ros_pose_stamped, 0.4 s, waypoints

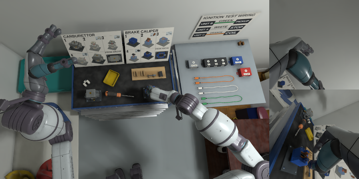R 660 -359 106, 58 -3 -81, 36 90 23, 16, tips 22 31 153, 23 81 154, 9 54 87. L 757 -32 610, 34 -93 17, -94 -32 14, 119, tips 21 14 152, 30 -130 154, 6 -130 154. Base. Camera 443 -180 1077, 24 -7 -97, -26 -96 0
right_pose: {position: {x: 0.6603, y: -0.3586, z: 0.1056}, orientation: {x: 0.212, y: 0.928, z: 0.054, w: 0.301}}
right_gripper: {position: 0.0159}
right_thumb: {thumb_x: 0.0218, thumb_y: 0.0313, thumb_z: 0.1530}
right_index: {index_x: 0.0233, index_y: 0.0814, index_z: 0.1540}
right_middle: {middle_x: 0.0087, middle_y: 0.0539, middle_z: 0.0867}
left_pose: {position: {x: 0.7569, y: -0.0321, z: 0.6098}, orientation: {x: 0.554, y: -0.332, z: 0.594, w: 0.479}}
left_gripper: {position: 0.1190}
left_thumb: {thumb_x: 0.0214, thumb_y: 0.0135, thumb_z: 0.1519}
left_index: {index_x: 0.0299, index_y: -0.1296, index_z: 0.1536}
left_middle: {middle_x: 0.0058, middle_y: -0.1301, middle_z: 0.1545}
base: {forward: 0.0000, left: 0.0000, turn_left: 0.000}

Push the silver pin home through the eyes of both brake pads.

right_pose: {position: {x: 0.6749, y: -0.3695, z: 0.1110}, orientation: {x: 0.333, y: 0.911, z: 0.101, w: 0.221}}
right_gripper: {position: 0.0192}
right_thumb: {thumb_x: 0.0217, thumb_y: 0.0304, thumb_z: 0.1530}
right_index: {index_x: 0.0226, index_y: 0.0861, index_z: 0.1540}
right_middle: {middle_x: 0.0088, middle_y: 0.0542, middle_z: 0.0925}
left_pose: {position: {x: 0.7569, y: -0.0320, z: 0.6100}, orientation: {x: 0.554, y: -0.332, z: 0.594, w: 0.479}}
left_thumb: {thumb_x: 0.0213, thumb_y: 0.0135, thumb_z: 0.1519}
